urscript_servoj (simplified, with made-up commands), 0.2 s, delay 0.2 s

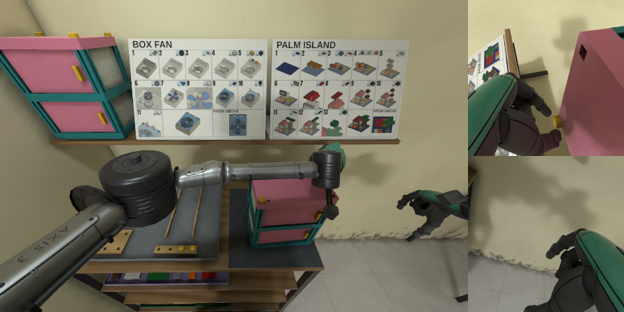R joints 83 124 -100 120 -107 37 -152, 301 -538 1001, 3 7 -100, 93 -37 0, 49, tips 15 3 125, 15 90 125, 6 43 74, -10 40 66, -21 39 60. L joints 82 -15 -92 75 21 -54 8, 471 -312 1092, 81 3 -58, -7 100 -5, 11, tips 17 -28 124, 15 -65 126, 7 -44 69, -10 -41 61, -21 -40 55. Torso joints 354. Base. Head -6 36. Camera 101 -10 1424, 78 -9 -61, -11 -99 0
right: servoj([1.4540, 2.1586, -1.7413, 2.1004, -1.8744, 0.6527, -2.6553])
right: rq_move(125)
right: set_thumb([0.015, 0.003, 0.125])
right: set_index([0.015, 0.090, 0.125])
right: set_middle([0.006, 0.043, 0.074])
right: set_ring([-0.010, 0.040, 0.066])
right: set_little([-0.021, 0.039, 0.060])
left: servoj([1.4284, -0.2682, -1.6067, 1.3098, 0.3718, -0.9512, 0.1429])
left: rq_move(226)
left: set_thumb([0.017, -0.028, 0.124])
left: set_index([0.015, -0.065, 0.126])
left: set_middle([0.007, -0.044, 0.069])
left: set_ring([-0.010, -0.041, 0.061])
left: set_little([-0.021, -0.040, 0.055])
set_torso([0.354])
set_base([0.000, 0.000, 0.0000])
set_head([-0.1063, 0.6285])

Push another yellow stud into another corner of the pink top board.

right: rq_move(126)
left: servoj([1.4343, -0.2707, -1.6002, 1.3086, 0.3795, -0.9551, 0.1361])
left: rq_move(250)
left: set_thumb([0.015, -0.035, 0.124])
left: set_index([0.015, -0.058, 0.125])
left: set_middle([0.006, -0.044, 0.074])
left: set_ring([-0.010, -0.040, 0.067])
left: set_little([-0.021, -0.039, 0.060])
